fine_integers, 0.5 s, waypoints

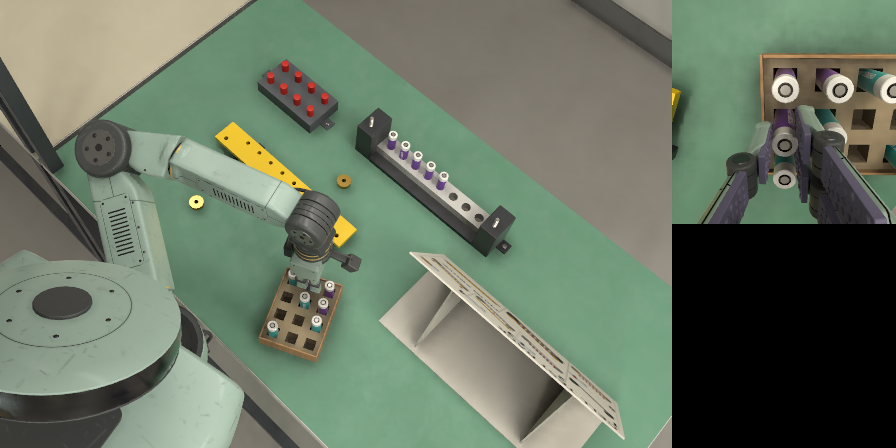R 508 -92 76, 0 0 -100, -98 -22 0, 16. Base. Camera 76 -358 1367, 38 20 -90, 52 -85 3
50774,-9162,7623,-24505,19629,25,1606,0,0,0

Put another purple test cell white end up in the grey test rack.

56050,-10228,15900,-23522,20795,84,1057,-1,20,3
